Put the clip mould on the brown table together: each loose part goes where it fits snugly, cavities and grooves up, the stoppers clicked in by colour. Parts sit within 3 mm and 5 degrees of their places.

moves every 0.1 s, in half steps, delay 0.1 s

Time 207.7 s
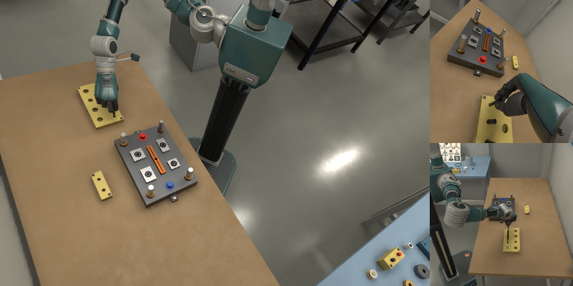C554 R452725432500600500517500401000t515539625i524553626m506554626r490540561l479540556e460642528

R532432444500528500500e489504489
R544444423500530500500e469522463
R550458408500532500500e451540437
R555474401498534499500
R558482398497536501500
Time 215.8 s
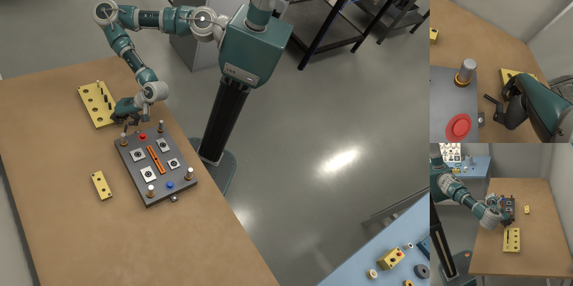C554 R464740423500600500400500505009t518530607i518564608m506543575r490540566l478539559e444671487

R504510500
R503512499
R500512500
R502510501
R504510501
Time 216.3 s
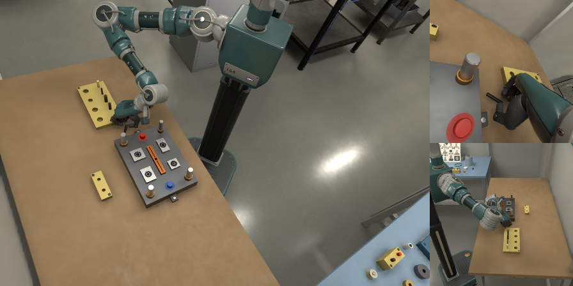C554 R464743423500600500400500505009t518530607i518564608m506543575r490540566l478539559e444672487

R504510501
R502510501
R502510501
R502510501
R502508501
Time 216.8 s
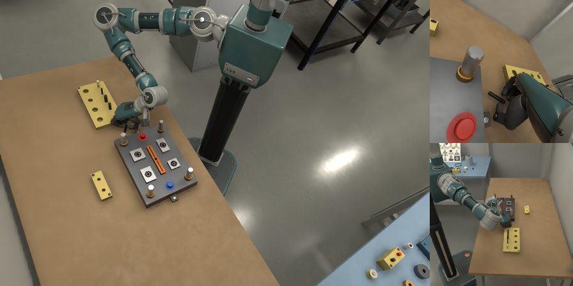C554 R464746423500600500400500505009t518530607i518564608m506543575r490540566l478539559e445673486

R502498501
hold
hold
hold
hold
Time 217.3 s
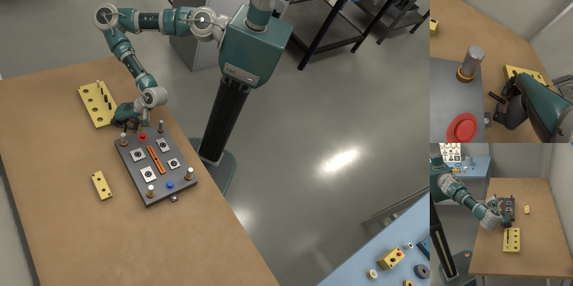C554 R464746423500600500400500505009t518530607i518564608m506543575r490540566l478539559e445673486

hold
Rt500505500i501495500
hold
Ri500495500
Ri500495500
R504500501i500495500
Rt500501500i501495500
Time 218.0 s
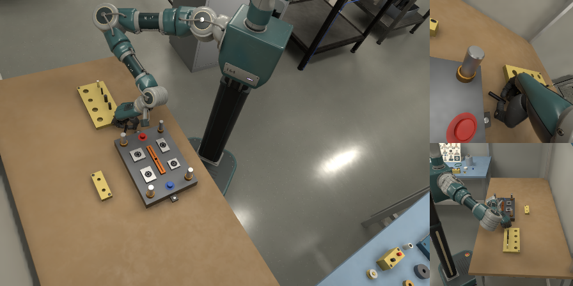C554 R464746423500600500400500505001t518535607i518559608m506543575r490540566l478539559e445673486

Rt500502500i501495500
Rt500503500i500497500
Rt500500499i500498499
Rt500502497i500497497m500500497r500500498l501500499
R502502501i501496497r500500497l501500497
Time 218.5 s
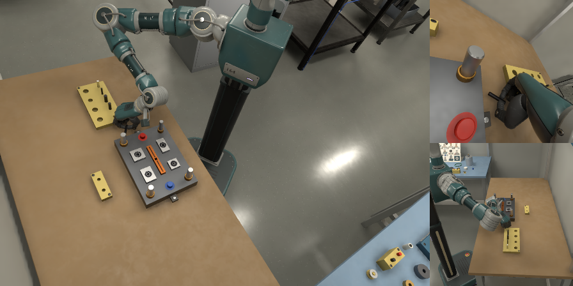C554 R464746423500600500400500505000t518536607i519555609m506543575r490540566l478539559e445673486

Rt501505498i501495498m500500497
Rm500500497r500500497
R504500501500502500500m500500497r500500497l500500498
R504502501t500504498m500500497l500500498
Ri501496497m500500497r500500497l500501498
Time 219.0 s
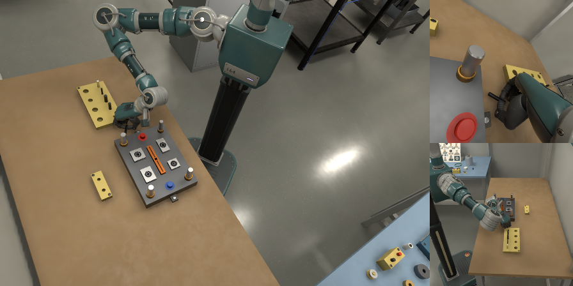C554 R464746423500600500400500505000t518535606i519554609m506544570r490540562l479539555e445674486

hold
R502500501m500500497r500501498l500501498
R502500501
hold
Rt500504499m500501499r499501499l500501499
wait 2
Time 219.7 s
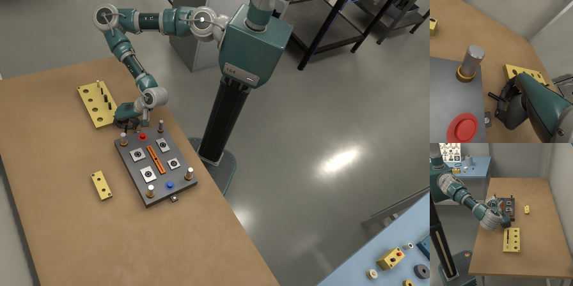C554 R464746423500600500400500506000t518535606i519554608m506544565r490541558l478541552e445674486

R502496501
R502490501
R502482501
R504478501
R502472501
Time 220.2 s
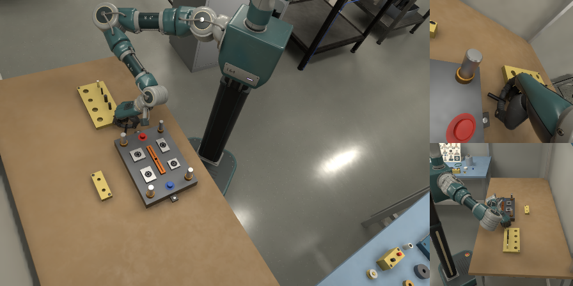C554 R464744423500600500400500506000t518535606i519554608m506545565r490542558l478541552e445673486

R502464501
R502458501
R504456501
R504470501
hold
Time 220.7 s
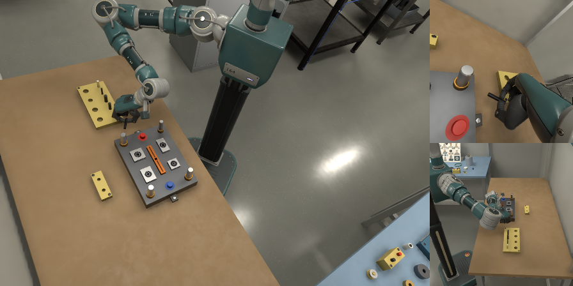C554 R464734423500600500400500506000t518535606i519554608m506545565r490542558l478541552e444669488

hold
hold
hold
R502486501
R499474502502500501500
R492470503508504501500
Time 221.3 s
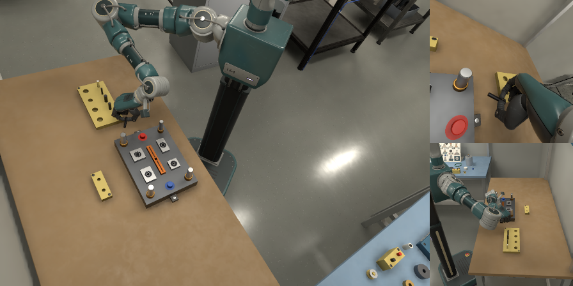C554 R464732423500600500400500506000t518535606i519554608m506545565r490542558l478541552e444669488

R485474505515510499500
R479480505518514498500
R474486507520514499500
R472490511520514499500
R472490513519514496500e496480494
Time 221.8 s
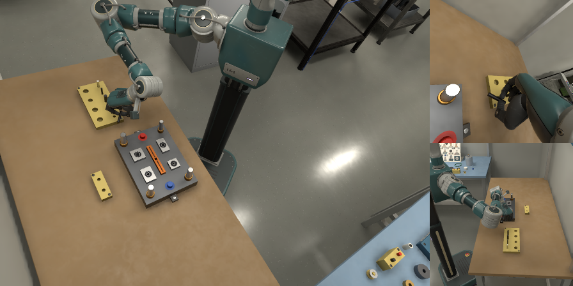C554 R458727425502599514401499516000t518535606i519554608m506545565r490542558l478541552e443668486

R473492513519514496500e494466489
R473494513518514498500e494466487
R473496515519514496500e496470488
R473496515519514496500e495470490
R474496518519514496500e497470486
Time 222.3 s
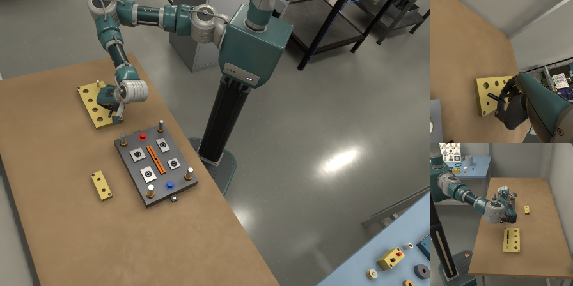C554 R451725429508595530404499528000t518535606i519554608m506545565r490542558l478541552e442661482

R474498518519514494500e497476490
R476498519517514494500e498476489
R475500520517514494500e498478489
R475500520517514494500t501504499r500501499e497480490
R477500521517514494500e498486489
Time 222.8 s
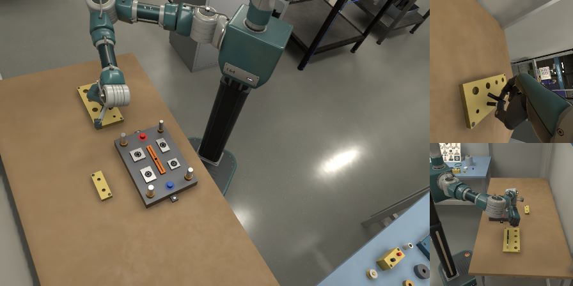C554 R444725434518588543409499540000t518535606i519554608m506545565r490542558l478541552e442654479

R479500522517514494500
R478500524518514492500
R477502526516514491500
R479500526516512491500
R481502527516512491500e503478482
